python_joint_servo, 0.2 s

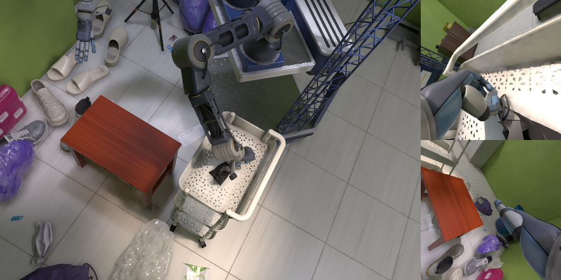R joints 34 90 61 62 -28 42 -74, 830 -98 633, 2 10 -99, 36 93 10, 27, tips 47 87 62, 22 122 80, 4 131 84, -14 119 85. L joints 18 77 -52 103 35 48 102, 358 520 626, 0 0 -100, 100 5 0, 7, tips 14 -26 91, 15 -53 91, 6 -37 62, -8 -34 56. Torso joints 417. Camera 794 878 1842, -25 -35 -90, -95 28 16
right.servo_j([0.592, 1.572, 1.064, 1.077, -0.497, 0.730, -1.292])
right.gripper.move(0.027)
right.move_thumb(0.047, 0.087, 0.062)
right.move_index(0.022, 0.122, 0.080)
right.move_middle(0.004, 0.131, 0.084)
right.move_ring(-0.014, 0.119, 0.085)
left.servo_j([0.307, 1.348, -0.912, 1.799, 0.615, 0.834, 1.778])
left.gripper.move(0.007)
left.move_thumb(0.014, -0.026, 0.091)
left.move_index(0.015, -0.053, 0.091)
left.move_middle(0.006, -0.037, 0.062)
left.move_ring(-0.008, -0.034, 0.056)
torso.move(0.417)

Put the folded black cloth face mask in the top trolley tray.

right.gripper.move(0.026)
right.move_middle(0.004, 0.130, 0.085)
right.move_ring(-0.015, 0.121, 0.082)
left.servo_j([0.293, 1.321, -0.928, 1.817, 0.599, 0.843, 1.770])
left.move_thumb(0.015, -0.025, 0.091)
left.move_index(0.015, -0.054, 0.091)
left.move_ring(-0.008, -0.034, 0.055)
